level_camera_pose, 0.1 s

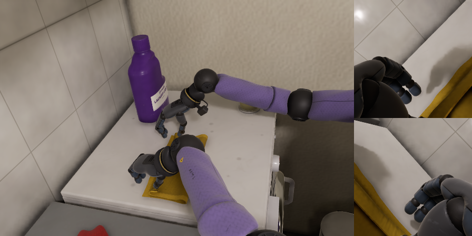R -87 548 770, -13 99 1, -99 -13 7, 30, tips 17 17 105, 26 63 106, 7 63 106. L -146 545 565, -22 97 11, 87 25 -43, 31, tips 17 -17 106, 26 -63 106, 7 -63 106. Camera 580, -7 54 84, 99 13 0
R478637442487599501401487507030t500500500i500500500m500500500 L464636391478597511587525457031t500500500i500500500m500500500

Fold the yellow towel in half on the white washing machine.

R475638445484599501402484507030 L461637391472595515585532458030
